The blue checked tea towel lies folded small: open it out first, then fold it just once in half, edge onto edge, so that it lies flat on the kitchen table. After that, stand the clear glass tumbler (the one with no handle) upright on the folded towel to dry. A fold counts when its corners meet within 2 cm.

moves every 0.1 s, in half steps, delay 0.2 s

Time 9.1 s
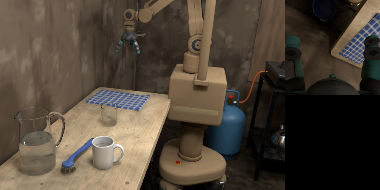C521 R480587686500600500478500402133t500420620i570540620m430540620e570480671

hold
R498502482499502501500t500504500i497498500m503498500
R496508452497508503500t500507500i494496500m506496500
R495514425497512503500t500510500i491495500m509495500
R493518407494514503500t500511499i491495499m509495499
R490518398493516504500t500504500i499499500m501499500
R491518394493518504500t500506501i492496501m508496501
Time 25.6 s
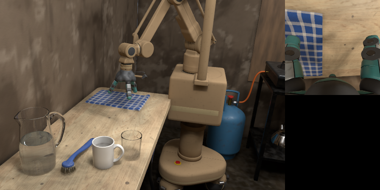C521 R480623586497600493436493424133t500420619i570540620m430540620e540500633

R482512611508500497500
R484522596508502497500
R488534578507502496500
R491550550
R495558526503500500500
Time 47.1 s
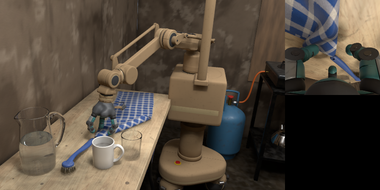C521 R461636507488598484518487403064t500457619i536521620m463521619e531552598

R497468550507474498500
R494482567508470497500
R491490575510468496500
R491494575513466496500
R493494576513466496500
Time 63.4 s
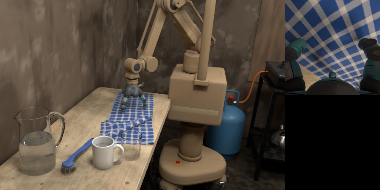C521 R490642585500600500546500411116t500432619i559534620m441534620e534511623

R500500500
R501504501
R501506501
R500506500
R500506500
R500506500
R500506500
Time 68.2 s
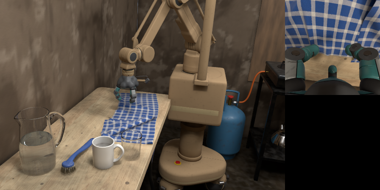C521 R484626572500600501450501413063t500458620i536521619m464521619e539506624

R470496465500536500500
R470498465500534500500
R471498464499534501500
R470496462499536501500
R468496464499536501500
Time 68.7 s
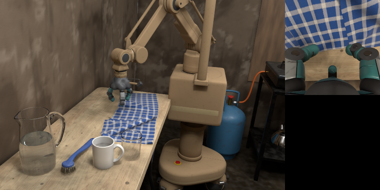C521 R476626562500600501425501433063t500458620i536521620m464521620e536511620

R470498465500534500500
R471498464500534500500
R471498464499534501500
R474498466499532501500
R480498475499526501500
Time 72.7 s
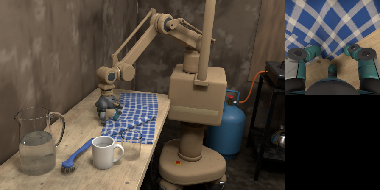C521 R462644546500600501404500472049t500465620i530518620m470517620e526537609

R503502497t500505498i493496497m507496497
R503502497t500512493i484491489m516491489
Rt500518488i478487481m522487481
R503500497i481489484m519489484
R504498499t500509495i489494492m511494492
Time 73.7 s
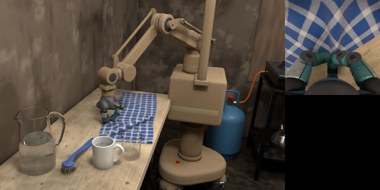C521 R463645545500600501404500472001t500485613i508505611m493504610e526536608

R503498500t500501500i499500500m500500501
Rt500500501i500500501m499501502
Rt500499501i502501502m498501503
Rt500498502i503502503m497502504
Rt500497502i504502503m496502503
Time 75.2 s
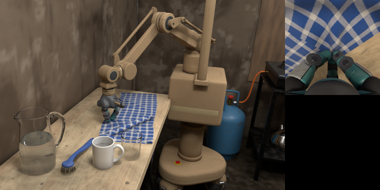C521 R464641544500600501404500472004t500487620i509505620m488507621e528534608

R510468493t500504498i496498498
R510468493i496497497m497502501
R506472494t500501500i497498498m498501501
R503484497t500502499i496498497m501499500
Rt500501499i499500499m499500500
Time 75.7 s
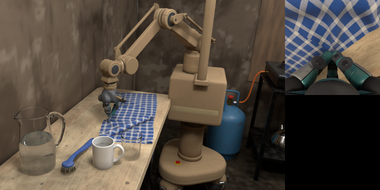C521 R466633542500600501404500472002t500490620i508505619m487508622e530529609

Rt500503498m502499499
Rm502499499
R503496500t500498500i505503503m499500500
R506488497t500493500i508505504m496502502
R508480494t500488500i511506501m493504499
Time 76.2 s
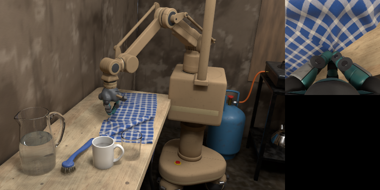C521 R466633542500600501404500472001t500489620i508505619m489506621e530529609

R508478494t500486501i512507500m490506500
R507482496t500485501i514508498m487507498
R503488497t500487500i517510501m484509501
Rt500488500i514508500m486508500
Rt500489499i512507500m487508500
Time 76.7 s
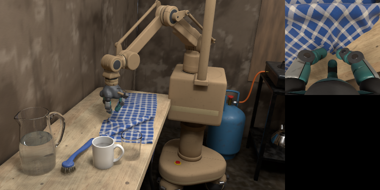C521 R468629541500600501404500472027t500473620i520511619m481511620e532526609

R501500501t500489499i510506499m489507499
hold
Rt500496500i505503500
hold
hold
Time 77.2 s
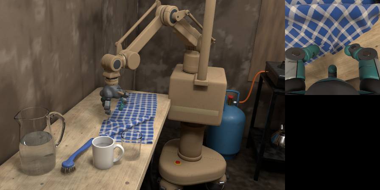C521 R468628541500600501404500472061t500458619i535520619m465520619e532526610

R497502503
R485518510499500499500
R472536520497500497500
R471548522497500497500
R478550517
R487546510497500500500
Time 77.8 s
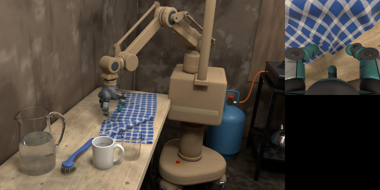C521 R464634543501600499404501472064t500458619i536521619m463521619e528531610

R494538503
R500522500500500500500
hold
hold
hold
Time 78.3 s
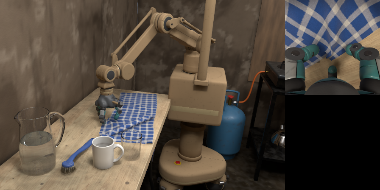C521 R462643545502600498404501472064t500458619i536521619m463521619e526536609

R500500500
R500502500
R501504501
R501506501
R500506500
R500504500
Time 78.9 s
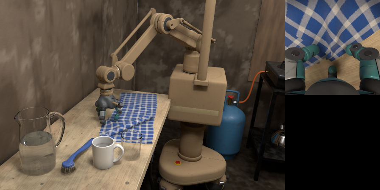C521 R462644545502600498404501472064t500458619i536521619m463521619e526537609

R500504500
R500504500
R500506500
R500508500t500499500
R500500500
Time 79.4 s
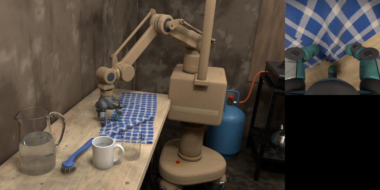C521 R462645545502600499404501472064t500458619i536521619m463521619e525537609

Rt500499501
R500500500t500499501
hold
hold
hold
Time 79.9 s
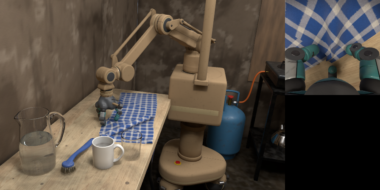C521 R462645545502600498404501472063t500458620i536521619m463521619e525537609

Rt500502500i498499500m501499500
R501500499t500506500i495497500m504498500
R503500497t500509500i492496500m507496500
R503502497t500511500i491495500m509495500
R503502497t500512500i490494500m510494500
R503502497t500513500i489494500m510494500
R503502497t500506500i494497500m510494500
R503502497t500506500i495497500m505497500
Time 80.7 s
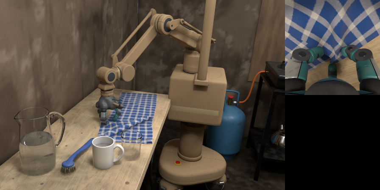C521 R463644544502600499404501472041t500470620i527516620m472516620e526537609

R503502497t500502499i497498499
R503502497t500508496i490494494m508496495
R503502497t500513492i484491488m515491489
Rt500512493i485491489m515492489
R503500497t500507496i492495494m508495493
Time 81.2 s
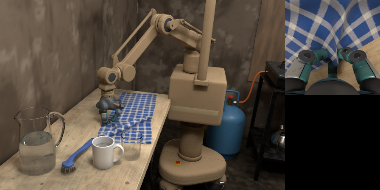C521 R464645544502600498404501472016t500482617i515509616m483510617e526537608

Rt500501500i498499500m501499499
R503498497t500499501i500500501m499500501
Rt500498502i501501502m498501502
R503498500t500498502i502501502m497502503
Rt500497502i503502503m496502503
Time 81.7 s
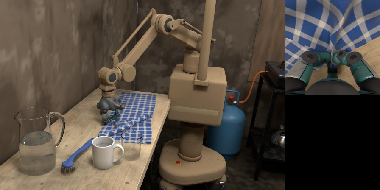C521 R464645543502600498404501472006t500486615i511506614m488507613e526537608

Rt500497502i504502503m496502503
R500500500i504502503m497502503
Rt500498502i504502502m497502502
hold
R500498500t500502499i497498498m503498498
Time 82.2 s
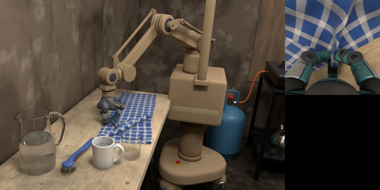C521 R464645543502600498404501472015t500482618i515508617m484509617e527537608

R500494500t500508495i489494492m511494492
R500494500t500514490i482490484m518490484
Rt500513490i484491485
R501496501t500510493i488493488m512493489
R503492500t500509493
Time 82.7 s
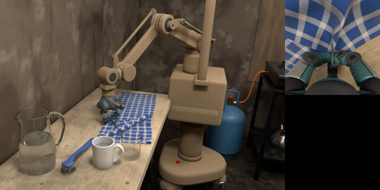C521 R464644543502600498404501472004t500488615i510506614m489506613e527537608

R504484496
R506478494
R507472496
R508468494
R508466494
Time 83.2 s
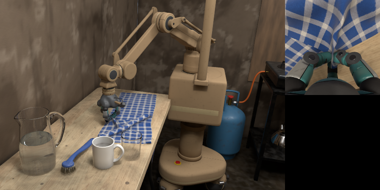C521 R465640542502600498404501472003t500488615i510506614m489506614e528534608

R507470493
R506478494
R504488496
R503496500
hold
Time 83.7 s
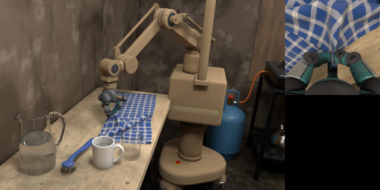C521 R467634540502600498404501472003t500488615i510506614m489506614e530530609

hold
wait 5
R491486497497490503500
R484472496497480506500
R479462496496474507500
R476460496496472507500
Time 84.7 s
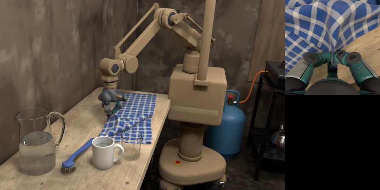C521 R466632540500600497405500467003t500488615i510506614m489506614e530529610

R472464495496472507500
R469470492496472507500
R466476492496472510500
R462480494496472510500
R459484491497472509500
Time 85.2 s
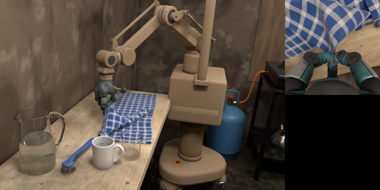C521 R459623538495600494417493445003t500488615i510506614m489506614e530527611

R457490489499470510500
R456492488497470511500
R456492491496472510500
R456498491497472509500
R460502492499472510500
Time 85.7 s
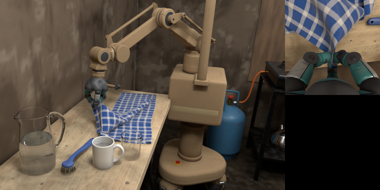C521 R449620536489599490433486427003t500488615i510506614m490506614e527530611

R466508492499474510500
R470512493499476510500
R472518495499478510500
R473522493499478510500
R476524496500478508500t500509493
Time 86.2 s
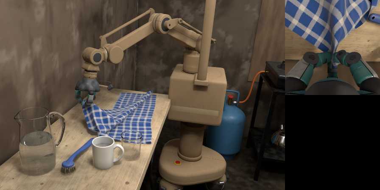C521 R439621534485598486454480413003t500488615i510506614m490506614e523537611

R476528496500478508500
R479530496500480508500
R482534496500482508500
R486540497500482508500
R489546497500484508500
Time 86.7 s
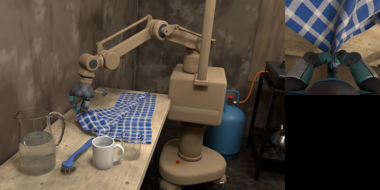C521 R432628532480596482474477406003t500488615i510506614m490506614e520545610

R493546499500486506500
R494540497500488506500
R497524500
R500508500
hold
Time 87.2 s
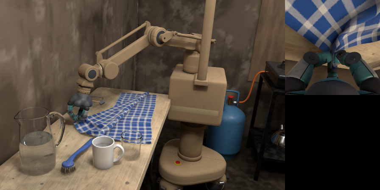C521 R429640532477595479489476404003t500488615i510506614m490506613e518554610

hold
R493494499499496504500
R487488496497494509500
R483486495496494510500
R483488495495494511500
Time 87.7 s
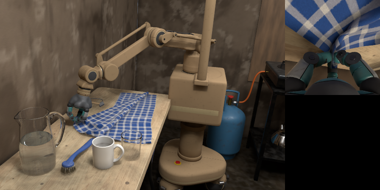C521 R427640531474594478492475403003t500488615i510506614m490506614e518554610

R483492495495494511500
R483496495496494510500
R483500495494494509500
R484504496494494509500
R487506496496494510500
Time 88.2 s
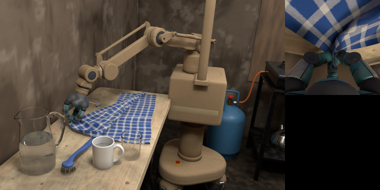C521 R423638530468590472500471404003t500488615i510506614m490506614e518554610

R487508496497494509500
R487508496497496509500
R486508497496496507500
hold
hold
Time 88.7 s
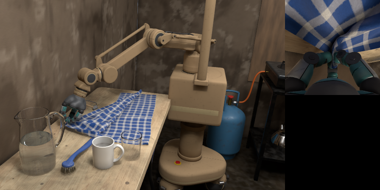C521 R419641528462587468507468406003t500488615i510506614m490506614e517557611

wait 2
Rt500508494i489494490m510494491
Rt500500499i497498497m502499498
Rt500489503i508505504m491505504
Rt500485505i513508506m487508506
Rt500485505i515509506m486508506
Rt500492502i510506503m491505503
